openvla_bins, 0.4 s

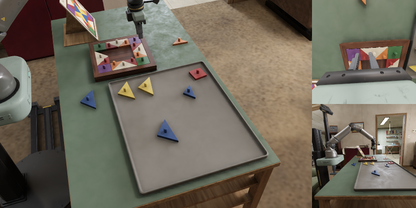R -73 -314 1320, 8 69 72, 28 67 -68, 28. Base. Camera 800, -5 -70 -71

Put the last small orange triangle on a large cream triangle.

185 113 135 136 122 87 65 128 128 128
